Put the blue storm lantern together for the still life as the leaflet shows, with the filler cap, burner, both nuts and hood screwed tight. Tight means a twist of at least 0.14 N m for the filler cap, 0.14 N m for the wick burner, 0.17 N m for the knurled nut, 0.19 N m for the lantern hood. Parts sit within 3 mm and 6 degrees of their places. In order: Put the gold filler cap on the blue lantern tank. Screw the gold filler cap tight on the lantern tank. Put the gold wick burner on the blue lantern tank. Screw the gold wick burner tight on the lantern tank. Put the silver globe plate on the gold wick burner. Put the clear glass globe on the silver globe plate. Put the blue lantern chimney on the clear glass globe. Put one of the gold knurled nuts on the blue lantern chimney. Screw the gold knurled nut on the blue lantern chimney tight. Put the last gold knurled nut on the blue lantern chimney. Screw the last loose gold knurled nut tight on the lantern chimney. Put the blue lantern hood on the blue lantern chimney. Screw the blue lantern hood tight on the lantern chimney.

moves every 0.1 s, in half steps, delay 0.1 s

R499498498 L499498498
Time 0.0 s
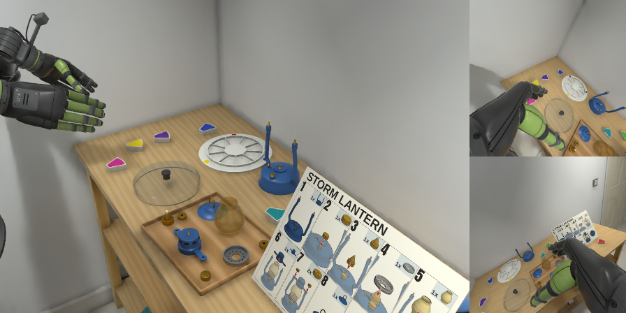C531 R415599471521560577597498475096t515488623i521606624m504606625r487607622l472604602e405600374 L395629559575563481502468405096t515512623i521394624m504394625r487393622l472396602e322634592

B503499499
B512497497
B524494494
B536492491
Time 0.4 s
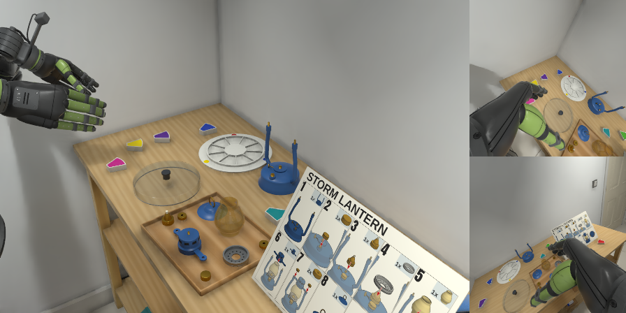C531 R416599470522560577597498474096t515488623i521606624m504606625r487607622l472604602e407600373 L397628558575563480502468405096t515512623i521394624m504394625r487393622l472396602e325634591

B545490488
B552487486
B556486486
B556486486
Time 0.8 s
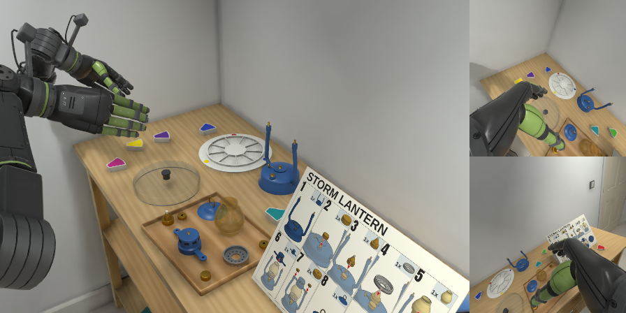C531 R440599465525560576596498471096t515488623i521606624m504606625r487607622l472604602e424600369 L424629554574563477498468405096t515512623i521394624m504394625r487393622l472396602e350634590

B554487486
B551488486
B544490488
B535491491
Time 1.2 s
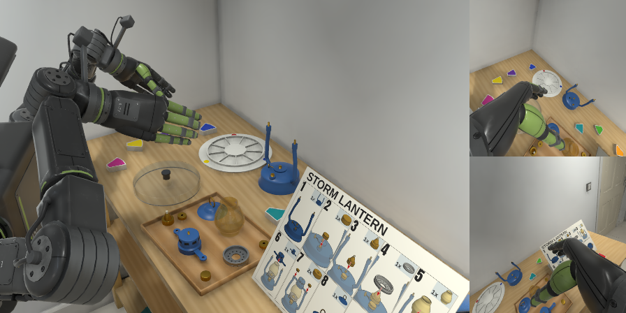C531 R465600458528560575594498467096t515488623i521606624m504606625r487607622l472604602e444599363 L452629547573563474494468405096t515512623i521394624m504394625r487393622l472396602e379634587

B524494494
B513497497
R490496498
hold
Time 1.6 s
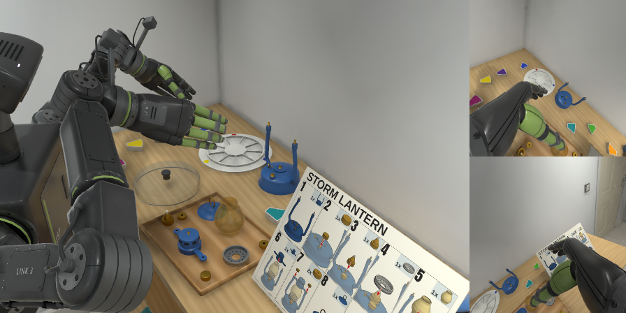C531 R474599454529560575594498465096t515488623i521606624m504606625r487607622l472604602e454599360 L462629544573563473493468405096t515512623i521394624m504394625r487393622l472396602e392634585

hold
hold
hold
hold
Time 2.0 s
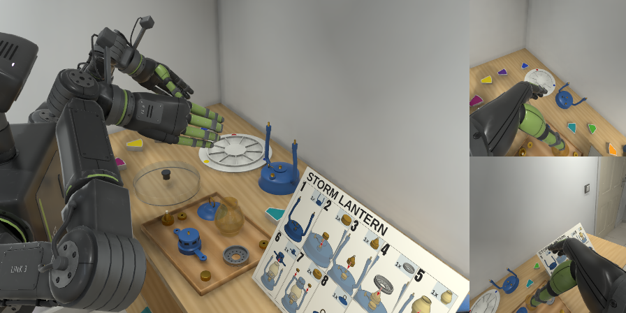C531 R473599455529560575594498465096t515488623i521606624m504606625r487607622l472604602e454600360 L461629545573563473493468405096t515512623i521394624m504394625r487393622l472396602e393634585

hold
hold
hold
hold
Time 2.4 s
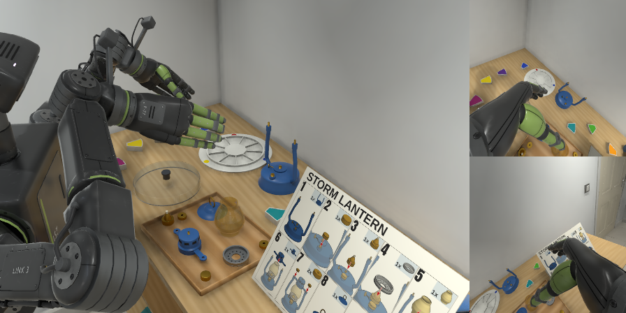C531 R473599455529560575594498465096t515488623i521606624m504606625r487607622l472604602e454600360 L462629545573563473493468405096t515512623i521394624m504394625r487393622l472396602e393634585

E510501
E535504
E566507
E588510
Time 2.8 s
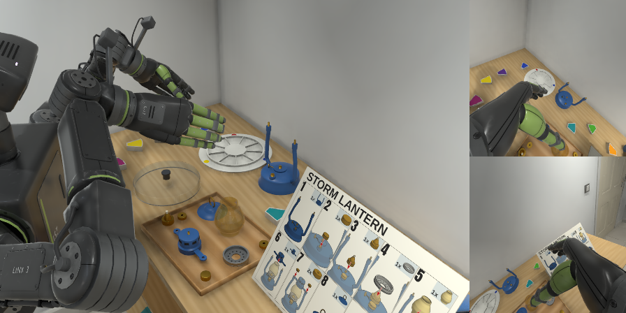C531 R473599455529560575594498465096t515488623i521606624m504606625r487607622l472604602e454600360 L462629545573563473493468405096t515512623i521394624m504394625r487393622l472396602e393634585

E592510
E572508
hold
hold
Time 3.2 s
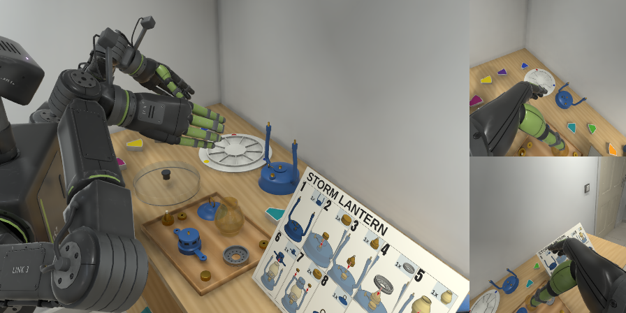C531 R473599455529560575594498465096t515488623i521606624m504606625r487607622l472604602e454600360 L461629545573563473493468405096t515512623i521394624m504394625r487393622l472396602e393634585

hold
hold
hold
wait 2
Re500500500 L502496484504506501500e511494499
